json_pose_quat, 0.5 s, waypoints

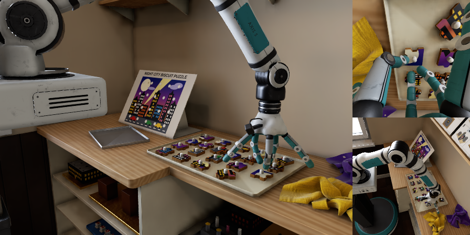R 606 -195 52, 0 0 -100, 75 66 0, 24, tips 0 -20 147, 113 -36 129, 12 16 146, -12 16 146, -113 -36 129. Base. Camera -81 -649 371, 60 77 -23, 79 -62 0
{"arm": {"position": [0.606, -0.195, 0.052], "rotation": [0.001, -0.409, -0.912, 0.001], "gripper": 0.024, "thumb": [0.000, -0.020, 0.147], "index": [0.113, -0.036, 0.129], "middle": [0.012, 0.016, 0.146], "ring": [-0.012, 0.016, 0.146], "little": [-0.113, -0.036, 0.129]}, "base": [0.000, 0.000, 0.000]}

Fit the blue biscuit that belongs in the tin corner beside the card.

{"arm": {"position": [0.601, -0.188, 0.031], "rotation": [0.001, -0.405, -0.914, 0.001], "gripper": 0.017, "thumb": [0.000, -0.017, 0.146], "index": [0.113, -0.037, 0.129], "middle": [0.010, 0.014, 0.146], "ring": [-0.010, 0.014, 0.146], "little": [-0.113, -0.037, 0.129]}}
